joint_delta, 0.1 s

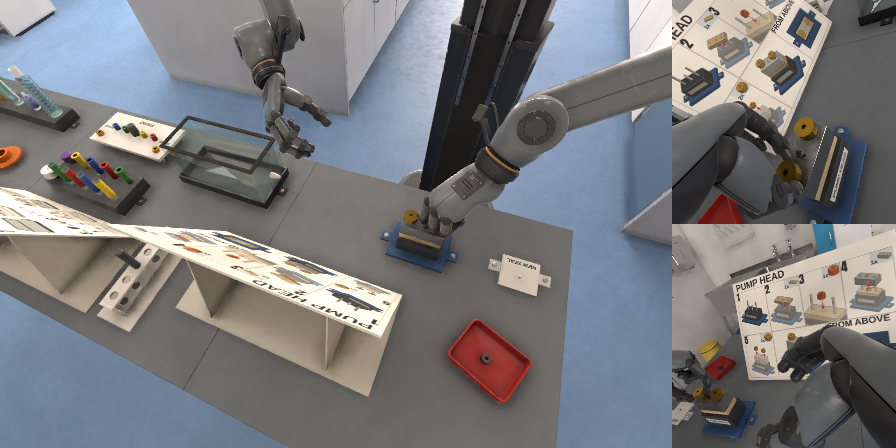R joints 33 67 -94 97 50 26 69, 433 -154 971, -17 82 -55, 98 19 -1, 62, tips 17 7 124, 27 86 124, 6 86 124, -13 40 66. L joints 15 48 -71 98 -3 -34 61, 433 127 889, -1 2 -100, -89 46 2, 10, tips 18 -28 123, 25 -65 123, 6 -44 69, -13 -40 61. Torso joints 911. Base. Camera 783 196 1420, -39 -37 -85, -58 81 -8

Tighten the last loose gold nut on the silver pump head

R498504501504500501498501t500500500i500500500m500500500r500500500 L424436576500422382601502t499501500i500498500m500500500r500500500 B500500500
